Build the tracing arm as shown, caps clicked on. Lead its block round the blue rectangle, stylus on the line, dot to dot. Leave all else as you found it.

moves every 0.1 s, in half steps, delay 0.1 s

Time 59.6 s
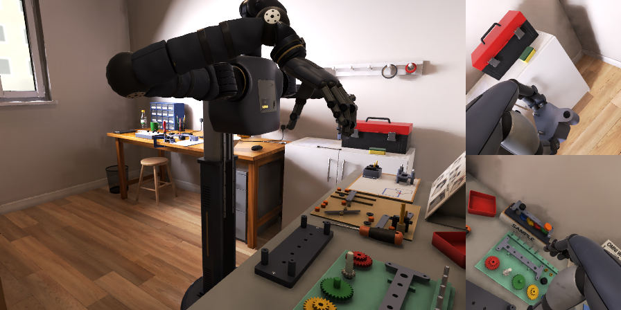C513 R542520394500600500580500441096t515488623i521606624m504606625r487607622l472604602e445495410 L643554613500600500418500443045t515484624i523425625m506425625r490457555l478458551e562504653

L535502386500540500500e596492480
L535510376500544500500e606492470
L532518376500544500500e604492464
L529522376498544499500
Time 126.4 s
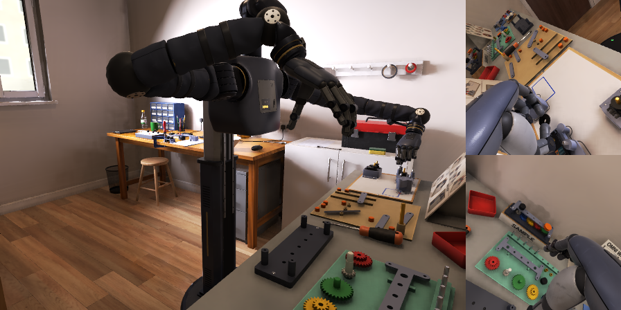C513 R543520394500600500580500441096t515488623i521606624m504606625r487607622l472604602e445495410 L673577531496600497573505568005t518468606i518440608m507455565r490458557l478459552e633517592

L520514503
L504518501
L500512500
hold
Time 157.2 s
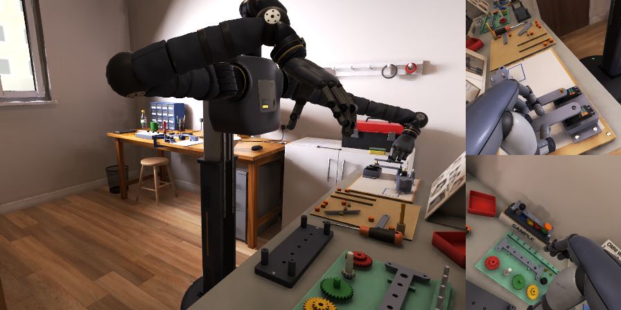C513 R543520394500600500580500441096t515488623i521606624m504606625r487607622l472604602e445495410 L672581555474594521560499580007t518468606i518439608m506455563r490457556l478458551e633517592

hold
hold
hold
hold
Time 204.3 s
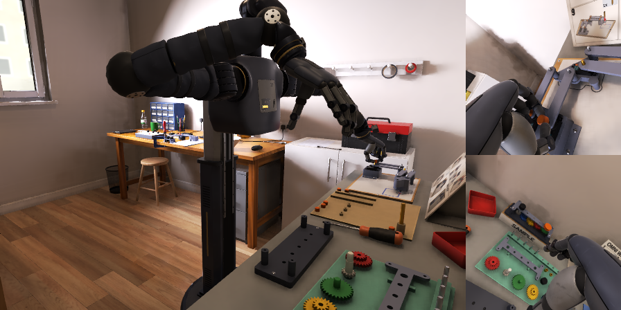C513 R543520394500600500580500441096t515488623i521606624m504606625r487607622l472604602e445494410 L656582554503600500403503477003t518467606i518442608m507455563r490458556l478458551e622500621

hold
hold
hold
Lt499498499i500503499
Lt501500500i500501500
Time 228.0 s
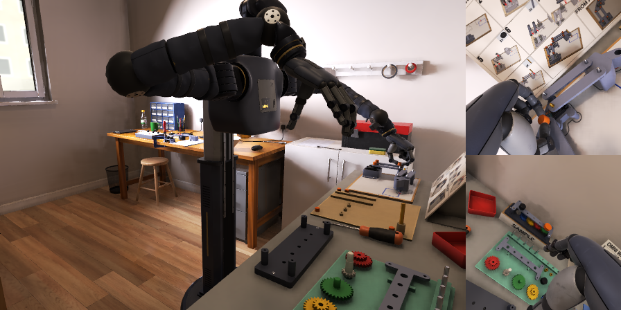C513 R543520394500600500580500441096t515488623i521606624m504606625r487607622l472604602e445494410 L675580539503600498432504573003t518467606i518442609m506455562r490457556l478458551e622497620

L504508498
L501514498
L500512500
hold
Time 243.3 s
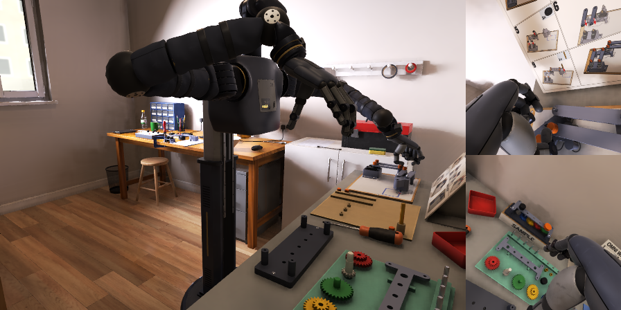C513 R542520394500600500580500441096t515488623i521606624m504606625r487607622l472604602e445494410 L679578532503600500401503511015t517474607i517432608m507456574r490460566l479461559e630503608

L501520498500500500500
L496518502
L495518504
L498522503
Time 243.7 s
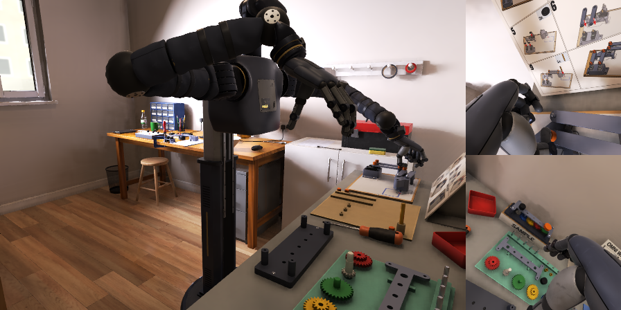C513 R542520394500600500580500441096t515488623i521606624m504606625r487607622l472604602e445494410 L680580531504600500401504512014t517473605i517432608m507456574r490460566l479461559e630504606

L498520503t500503502
L498520503
Lt501505504
Lt501505504
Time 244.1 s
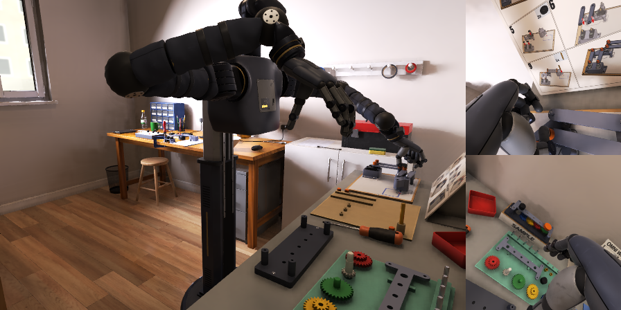C513 R542520394500600500580500441096t515488623i521606624m504606625r487607622l472604602e445494410 L680581531504600499401504512012t516471603i517432608m507456574r490460566l479461559e630504606

Lt501506505
L499510504
L498492506t502507505
L483478502500498500500t502507505e497484510
L456466491498494499500t501503503
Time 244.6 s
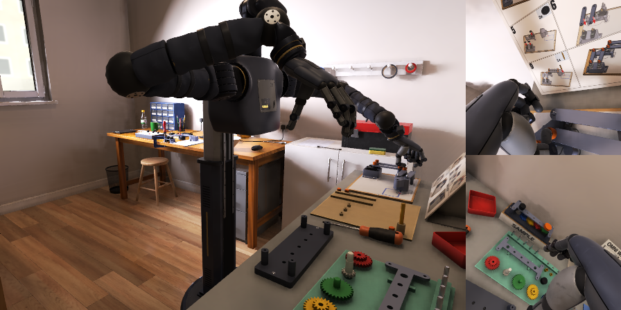C513 R543520394500600500580500441096t515488623i521606624m504606625r487607622l472604602e445495410 L678579531503600500401503512018t518477608i517432608m507456574r490460566l479461559e630502607

L425466480501490498500t500498499
L400476473501488498500t499496498
L386486468500486500500t499497497
L380496463502484501500
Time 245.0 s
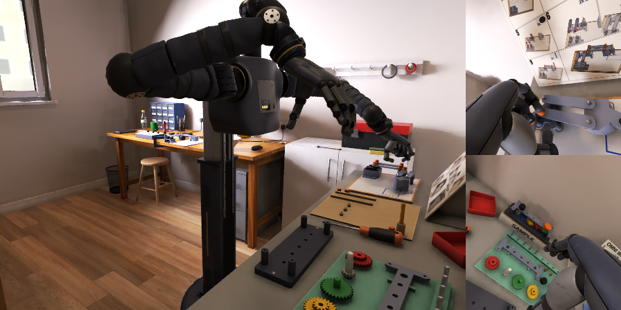C513 R542520394500600500580500441096t515488623i521606624m504606625r487607622l472604602e445495410 L661573527504600500400504504017t518476608i517432608m507456574r490460566l479461559e630502606

L380504463502484501500t500499499e525516428
L384512464502484501500e525520415
L384520467502484501500e519536406
L383528468502486501500e511550397
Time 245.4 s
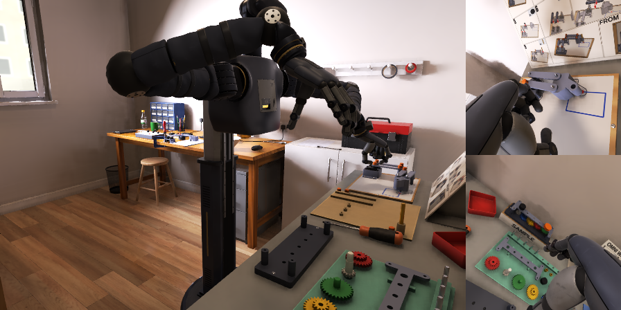C513 R543520394500600500580500441096t515488623i521606624m504606625r487607622l472604602e445494410 L636575519504600500400504492015t517474606i517432608m507456574r490460566l479461559e635506592

L384532471500486500500e500560392
L385536472499486502500e489556383
L400542476500488503500e481544390
L425552486502490501500e478542417
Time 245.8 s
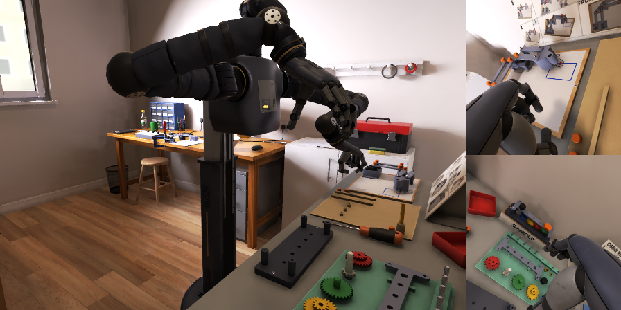C513 R543520394500600500580500441096t515488623i521606624m504606625r487607622l472604602e445495410 L608583511504600501402504480015t517474606i517432608m507456574r490460566l479461559e635520562

L454554495e479538451
L477548500e486528479
L492532501
L500514500500498500500
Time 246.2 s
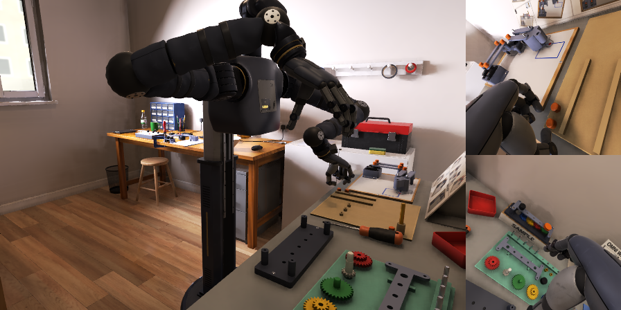C513 R543520394500600500580500441096t515488623i521606624m504606625r487607622l472604602e445495410 L601593511504600501403504478015t517474606i517432608m507456574r490460566l479461559e632526555

hold
hold
hold
L502510501
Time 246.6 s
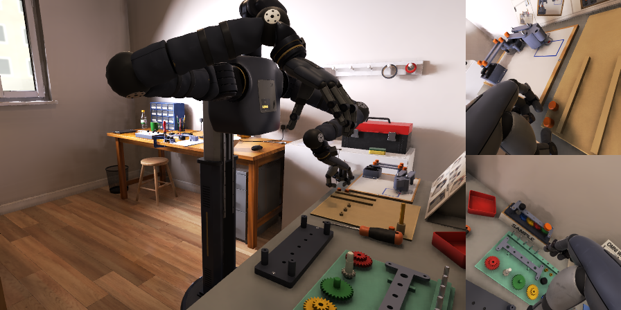C513 R542520394500600500580500441096t515488623i521606624m504606625r487607622l472604602e445495410 L601594510504600501403504477015t517474606i517432608m507456574r490460566l479461559e632527555

L502518501499502502500
L502520501
L500514500500500500500
L499508502
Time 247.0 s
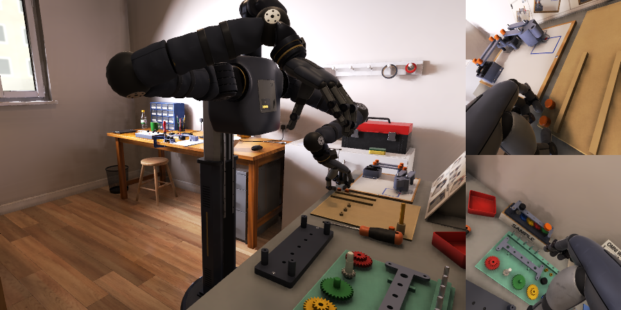C513 R543520394500600500580500441096t515488623i521606624m504606625r487607622l472604602e445495410 L602597511503600501403503478015t517474606i517432608m507456574r490460566l479461559e631528556

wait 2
L500500500
Lt500496500i500504500
Li500505500
Lt500496500i500505500
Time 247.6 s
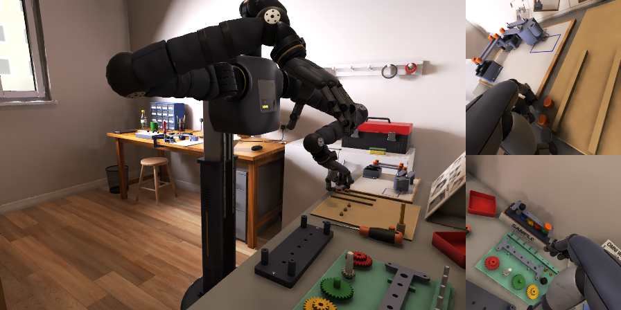C513 R543520394500600500580500441096t515488623i521606624m504606625r487607622l472604602e445495410 L602598511503600501403504478011t517472606i517435608m507456574r490460566l479461559e631528556

Li501505500
Lt500498500i501505500
Lt500498500i501505500
Lt500497500i500505500
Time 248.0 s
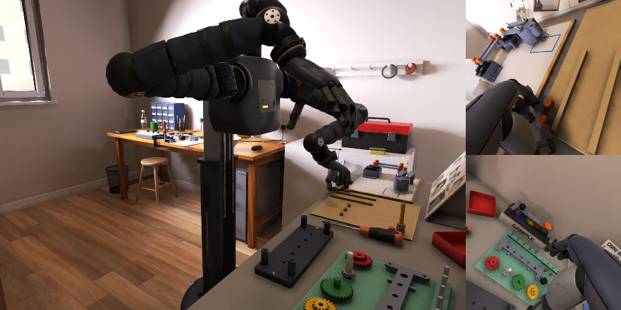C513 R543520394500600500580500441096t515488623i521606624m504606625r487607622l472604602e445495410 L602598511503600501403504478006t517469606i518440608m507456574r490460566l479461559e631528556

Lt500498500i500501500
Lt500499499i500502498
Lt501497498i501504497m500500497r500500497l500500498
Ll501500497
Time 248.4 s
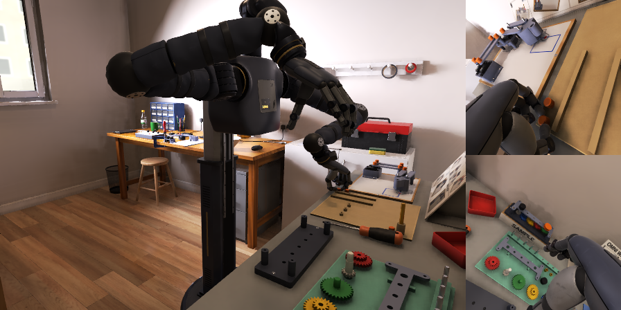C513 R542520394500600500580500441096t515488623i521606624m504606625r487607622l472604602e445495410 L602598511503600501403504478005t517468606i518441608m507456574r490460566l479461559e631528556

Lt501496498i501505498m500500497
Lm500500497r500500497l501499497
Lm500500497
Lt500497499i501506498m500500497r500500497l500500498
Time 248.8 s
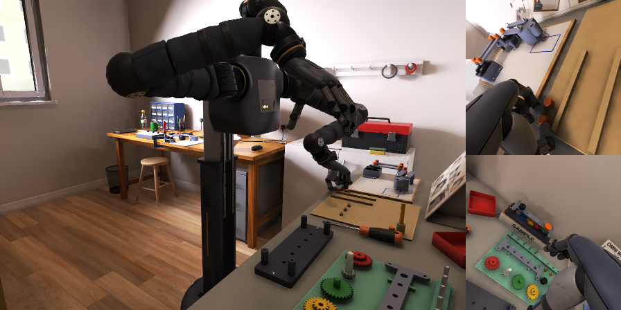C513 R543520394500600500580500441096t515488623i521606624m504606625r487607622l472604602e445495410 L602598511503600501403504478003t518467606i518441608m507456570r490460562l479460556e631528556

Lm500500497r500500497l500500498
hold
L500498500m500500497r500499497l500499498
L500490500
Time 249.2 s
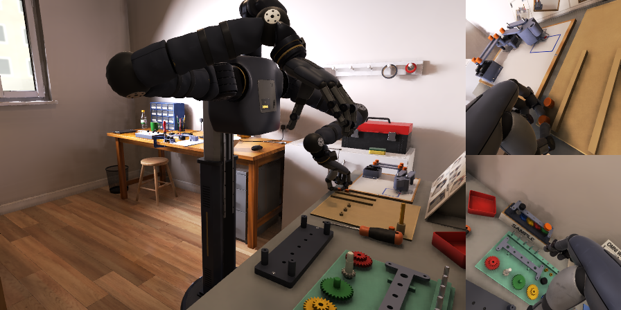C513 R543520394500600500580500441096t515488623i521606624m504606625r487607622l472604602e445495410 L602598511503600501403504478003t518467606i518442608m507456566r491460558l479460553e631528556

L500476500t499497498m500500497l500499498
L504456501m500499498r499499499e509476502
L516442502e515462509
L551440506e524446538
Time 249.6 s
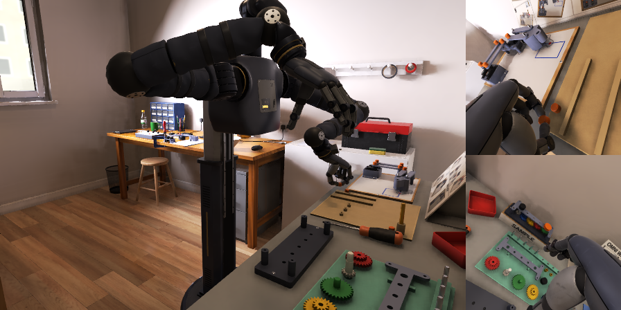C513 R543520394500600500580500441096t515488623i521606624m504606625r487607622l472604602e445495410 L602590511503600501403504478003t518467606i518442608m507456563r490459557l478459551e632526557

L587442511r500498499l500499500e529432570
L607452519e523432588
L613462527e512442595
L619470529e504448594
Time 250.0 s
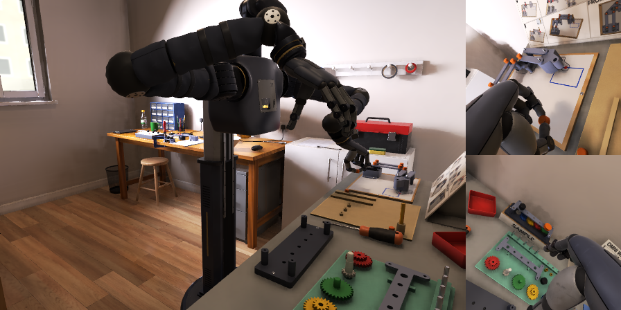C513 R543520394500600500580500441096t515488623i521606624m504606625r487607622l472604602e445495410 L625578515503600501403503478003t518467606i518442608m507455563r490457556l478458551e637509575

L622476528e495460585
L623484527e491472571
L625494525e490480555
L627500525e491486541
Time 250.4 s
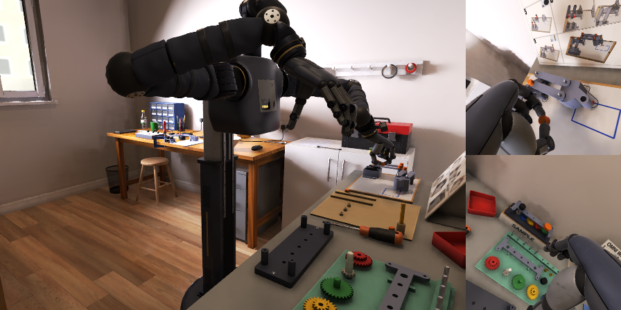C513 R542520394500600500580500441096t515488623i521606624m504606625r487607622l472604602e445495410 L649574520503600501403503478003t518467606i518442608m507455563r490457556l478458551e636503589

L626502526e492492530
L611502523e496492515
L592506518
L563516513
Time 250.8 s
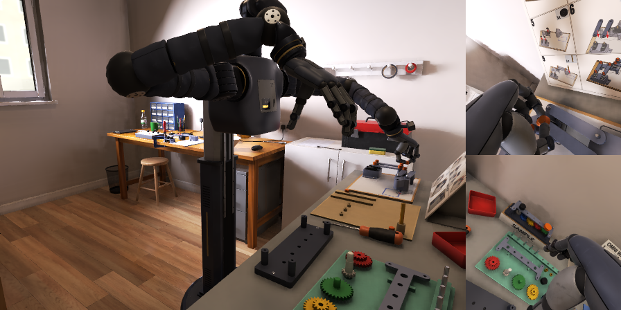C513 R543520394500600500580500441096t515488623i521606624m504606625r487607622l472604602e445494410 L677575526503600501403503478003t517467606i518442608m507455563r490457556l478458551e635500595

L534526508
L514526505
L503518502500498500500
L500510500
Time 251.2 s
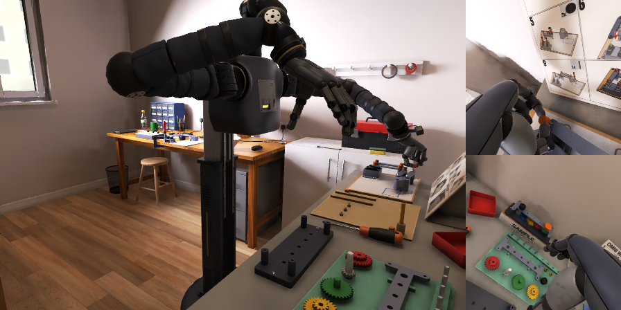C513 R543520394500600500580500441096t515488623i521606624m504606625r487607622l472604602e445494410 L682580528503600501403503477003t517467606i518442608m507455563r490457556l478458551e635503594

hold
hold
hold
L496498499500500497500
L494496498
